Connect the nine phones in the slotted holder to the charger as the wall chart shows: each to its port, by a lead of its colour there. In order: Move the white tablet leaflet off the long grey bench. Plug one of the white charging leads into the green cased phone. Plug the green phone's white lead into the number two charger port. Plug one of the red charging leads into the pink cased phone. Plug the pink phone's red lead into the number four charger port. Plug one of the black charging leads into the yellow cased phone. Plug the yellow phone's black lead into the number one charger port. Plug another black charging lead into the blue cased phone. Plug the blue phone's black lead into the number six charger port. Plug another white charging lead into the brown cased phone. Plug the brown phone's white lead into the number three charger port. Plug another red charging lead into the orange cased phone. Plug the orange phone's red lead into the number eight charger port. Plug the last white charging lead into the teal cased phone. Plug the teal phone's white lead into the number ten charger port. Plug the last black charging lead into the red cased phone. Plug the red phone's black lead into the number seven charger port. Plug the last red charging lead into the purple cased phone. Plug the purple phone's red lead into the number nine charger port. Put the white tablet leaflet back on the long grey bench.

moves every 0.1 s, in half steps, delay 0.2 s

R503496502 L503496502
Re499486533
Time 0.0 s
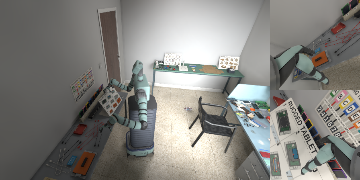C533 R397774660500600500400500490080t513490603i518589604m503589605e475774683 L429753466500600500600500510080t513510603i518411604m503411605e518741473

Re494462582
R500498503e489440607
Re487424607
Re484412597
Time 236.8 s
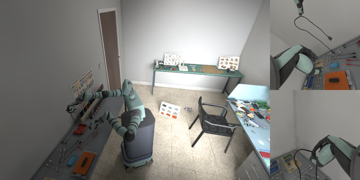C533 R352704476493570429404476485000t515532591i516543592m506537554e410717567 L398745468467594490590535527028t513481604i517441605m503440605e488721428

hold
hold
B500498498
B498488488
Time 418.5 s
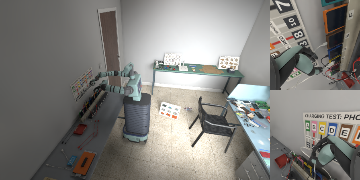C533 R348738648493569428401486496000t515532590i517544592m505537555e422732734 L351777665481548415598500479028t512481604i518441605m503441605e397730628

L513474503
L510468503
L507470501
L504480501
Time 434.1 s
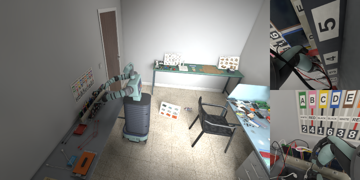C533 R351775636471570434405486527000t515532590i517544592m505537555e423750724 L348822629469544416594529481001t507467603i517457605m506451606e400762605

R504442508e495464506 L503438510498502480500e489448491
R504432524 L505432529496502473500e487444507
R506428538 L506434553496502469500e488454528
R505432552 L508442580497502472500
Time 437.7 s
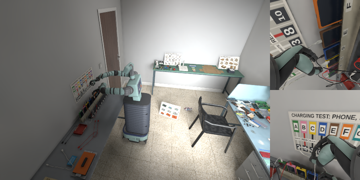C533 R346738649471570434405486527000t515532590i517544592m505537555e423730731 L347782659481548414598500478028t512481604i517440605m504440606e396737623

L503468502
L504486501
hold
L503496500
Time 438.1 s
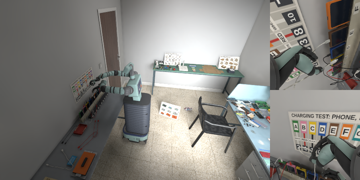C533 R346738649471570434405486527000t515532590i517544592m505537555e423730731 L348775661481548415598500478028t512481604i517440605m504440606e396734624

hold
L505512494500508500500
L506532487500518503500
L503544480502522504500
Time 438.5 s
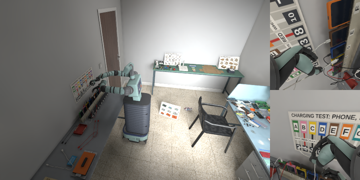C533 R346738649471570434405486527000t515532590i517544592m505537555e423730731 L348776661479548415597500476028t512481604i517440605m504440606e396734622

L503548474500524503500
L502542471500518503500
L500530472
L499516482
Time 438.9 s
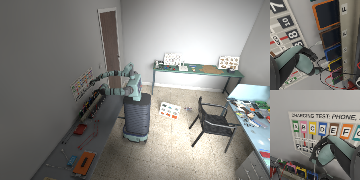C533 R346738649471570434405486527000t515532590i517544592m505537555e423730731 L347786655464548420592503461028t512481604i517440605m504440606e396740612

hold
hold
L506494502t501499500i501502500m499502499
L507494501t501498500
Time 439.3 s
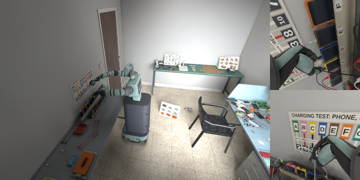C533 R346738649471570434405486527000t515532590i517544592m505537555e423730731 L347789653464548420592503460028t512481604i517440605m504440606e396742610

Lt501490498i500506499m500504499
L504496501t500496500i500504500m500504500
Lt500497500i500504500m500504500
Lt500499501i500504500m500504500
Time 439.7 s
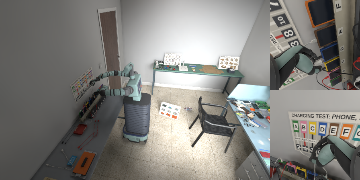C533 R346738649471570434405486527000t515532590i517544592m505537555e423730731 L347788653464548420592503460018t513475603i518445605m503444605e396741610

Li500505500m500504500
Lt500497500i500504500m500504500
Lt500496500i500504500m500504500
Lt500496500i500505500m500504500
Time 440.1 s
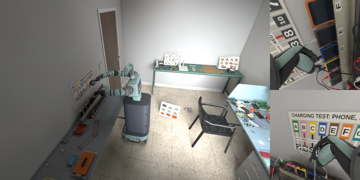C533 R346738649471570434405486527000t515532590i517544592m505537555e423730731 L347788653464548420592503460012t513474604i518450605m503449605e396741610

Lt500496500i500505500m500504500
Lt500498500i500505500m500504500
Lt500501500i500500499
Lt501490497i499506497m500502499
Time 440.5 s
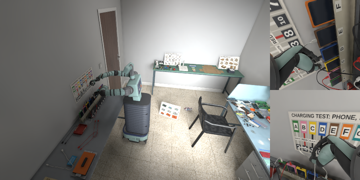C533 R346738649471570434405486527000t515532590i517544592m505537555e423730731 L347788653464548420592503460006t513471605i518454606m503453605e396741610

Lt502480493i499511495m500504498
Lt502475489i499515494m500506497
Li499516493m501506496
Lm501508496
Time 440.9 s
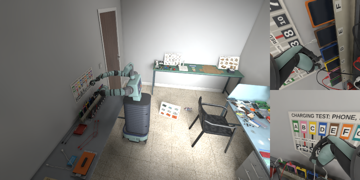C533 R346738649471570434405486527000t515532590i517544592m505537555e423730731 L347788653464548420592503460003t513469604i519455605m503453605e396741610

hold
Li500517492
hold
hold
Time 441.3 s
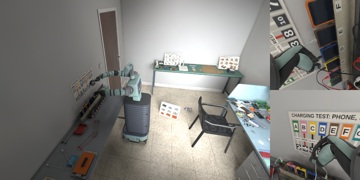C533 R346738649471570434405486527000t515532590i517544592m505537555e423730731 L347788653464548420592503460002t512469604i516454605m504454605e396741610

hold
R511514506 L508508496500498500500
R518536512 L512524492498494499500
R527558521e499534540 L514542486498492499500e501522506
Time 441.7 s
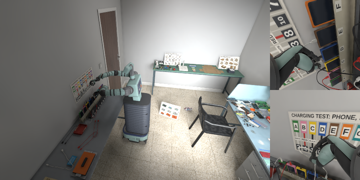C533 R347740650471570434405486527000t515532590i517544592m505537555e423731733 L348789652464548420592503461002t513469604i519455605m504453605e396742610

R533574523e501544544 L517552478498490499500e502526501
R526570506e501544518 L515548466500492497500
R516556480 L509538453501494498500
R506536454 L502526440500496500500
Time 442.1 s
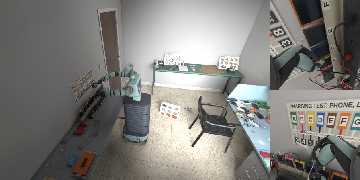C533 R352753653471569434405485527000t515532590i517544592m505537555e423737739 L350799648470548418594501466002t513469604i519455605m504453605e396746610

R497522439 L495518435t504477490
R494522439 L493522441
R497530452 L495530452
R500542472 L501542470
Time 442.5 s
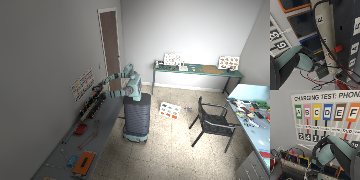C533 R351762641472570434405486526000t515532590i517544592m505537555e422743729 L349806634472548417595501468002t513469604i519455605m504453605e398749599

R503550490e502526484 L504548488
R505546497 L504546498e500526513
R506536499 L504538498e500520513
R504520501 L504520498
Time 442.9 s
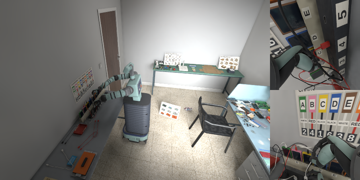C533 R351772636471569434405486527000t515532590i517544592m505537555e423748724 L349817629472548417595501469002t513469604i519455605m504453605e399754598

R504504501
hold
hold
hold
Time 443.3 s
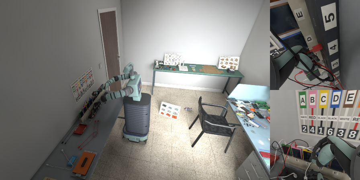C533 R351775636471570434405486527000t515532590i517544592m505537555e423750724 L349820629472548417595501468002t513469604i519455605m504453605e399755599

hold
hold
L500496503
R503496502
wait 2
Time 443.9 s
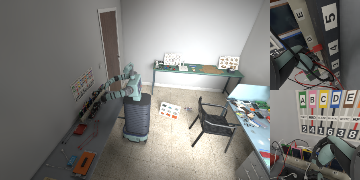C533 R351775636471570434405486527000t515532590i517544592m505537555e423750724 L349820629472548417595501468002t513469604i519455605m504453605e399755599

L501496498496500505500t503473487i497519491m500509495
L501498496494500508500t504469484i497521489m500511494
L502498497495500506500t504469483i497522488
L503498500
L503502500
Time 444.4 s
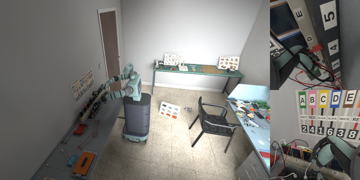C533 R351775636471570434405486527000t515532590i517544592m505537555e423750724 L349820628470545416595504468002t512469604i518455605m502454605e399757599

L503504500
L503506500500500503500
L504506501502500507500
hold
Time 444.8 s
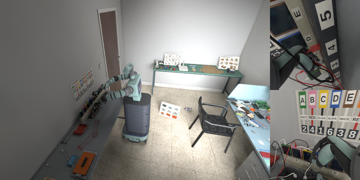C533 R351775636471570434405486527000t515532590i517544592m505537555e423750724 L349821628470544415595504468002t512469604i518455605m502454605e399758600

hold
L501502498500500500500
hold
hold
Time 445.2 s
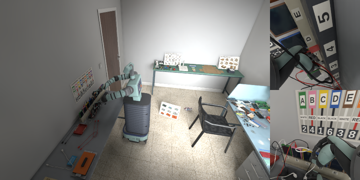C533 R351775636471570434405486527000t515532590i517544592m505537555e423750724 L349822628468544416595507468002t511469604i518455605m502454605e400759600

L504502498500500503500
L507502498502500504500
L505504497500500500500
L504508498499500494500
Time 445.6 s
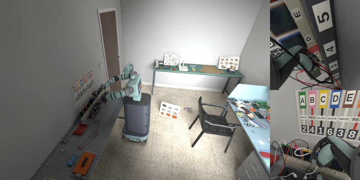C533 R351775636471569434405486527000t515532590i517544592m505537555e423750724 L349822628468543416594509468002t511468604i518455605m502453605e400759600

L504512498499500492500
L504514495499500492500
L502516494
L503518492501500496500
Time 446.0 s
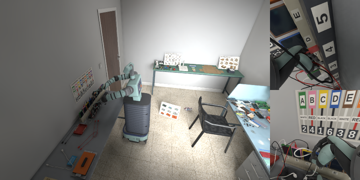C533 R352775637471569434405486527000t515532590i517544592m505537555e423750724 L349822629469543416595506468001t510468604i518455606m502453605e400759600

hold
L502512488501498496500
hold
hold
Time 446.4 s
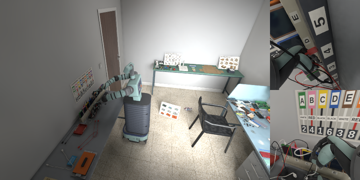C533 R352775637471569434405486527000t515532590i517544592m505537555e423750724 L349824629469544415594504468001t507467603i518456605m501452605e400760601

hold
hold
hold
R502490497 L505492491
